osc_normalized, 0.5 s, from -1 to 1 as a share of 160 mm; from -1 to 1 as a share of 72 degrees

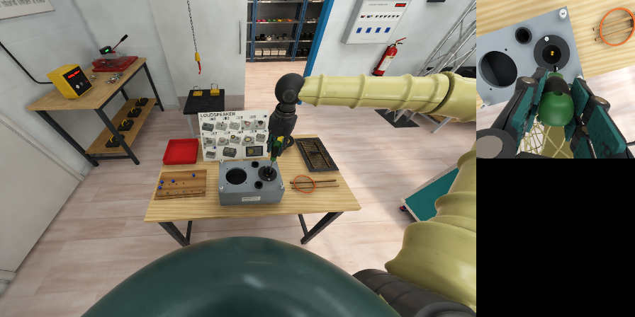R 567 -197 338, -1 0 -100, -58 -81 0, 31. Base. Head -5 48. Camera 129 -8 777, 67 -6 -74, -9 -100 0

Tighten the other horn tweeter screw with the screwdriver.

[0.109, -0.005, -0.004, 0.002, 0.003, 0.762, 1.00, 0.000, 0.000, 0.000, 0.000, 0.000]
